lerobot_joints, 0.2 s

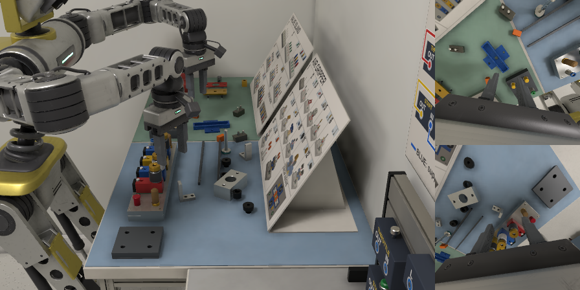R joints 107 47 -102 117 -79 85 99, 384 -166 142, 0 1 -100, -52 -85 0, 60. L joints 93 60 -89 117 -87 93 -162, 390 240 127, 0 0 -100, -64 -77 0, 37. Torso joints 405. Base. Camera 583 -1149 676, -9 88 -46, 100 8 -3
{"right_j1.pos": 107.3, "right_j2.pos": 47.0, "right_j3.pos": -102.0, "right_j4.pos": 116.6, "right_j5.pos": -78.8, "right_j6.pos": 85.3, "right_j7.pos": 99.5, "right_grip.pos": 54, "left_j1.pos": 93.4, "left_j2.pos": 59.8, "left_j3.pos": -88.5, "left_j4.pos": 116.8, "left_j5.pos": -86.6, "left_j6.pos": 93.4, "left_j7.pos": -162.5, "left_grip.pos": 33, "t1.pos": 404.5, "forward.pos": 0.0, "left.pos": 0.0, "turn_left.pos": 0.0}

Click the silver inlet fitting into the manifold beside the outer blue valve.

{"right_j1.pos": 107.3, "right_j2.pos": 47.2, "right_j3.pos": -102.1, "right_j4.pos": 116.3, "right_j5.pos": -79.0, "right_j6.pos": 85.5, "right_j7.pos": 99.0, "right_grip.pos": 54, "left_j1.pos": 93.4, "left_j2.pos": 59.8, "left_j3.pos": -88.5, "left_j4.pos": 116.8, "left_j5.pos": -86.7, "left_j6.pos": 93.4, "left_j7.pos": -162.4, "left_grip.pos": 33, "t1.pos": 404.6, "forward.pos": -0.1, "left.pos": 0.0, "turn_left.pos": 0.0}
